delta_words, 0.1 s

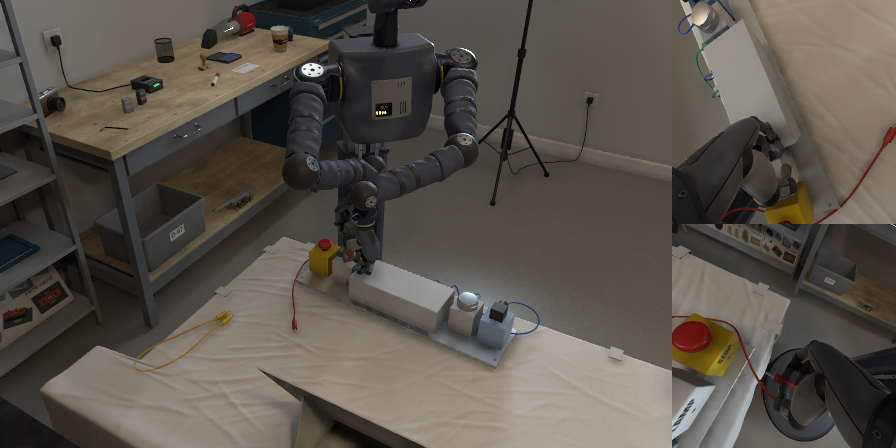R 43 1023 1491, 14 91 -40, -78 34 53, 0, tips 17 36 105, 19 56 107, 7 45 63, -10 43 56, -22 42 51. L 34 980 1277, -56 80 21, -74 -60 29, 9, tips 17 -29 106, 18 -63 107, 6 -43 74, -10 -40 66, -22 -39 60. Base. Camera 1081, 0 55 83, 100 0 0

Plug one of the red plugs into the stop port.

R near 1 tipaway 0t502517491i504483489m500499501r500499501l501499501 L left 1 down 7 away 1 tipaway 1 tipleft 1 open 4t500500500i498491504m500500500r500500500l500500500 B500500500
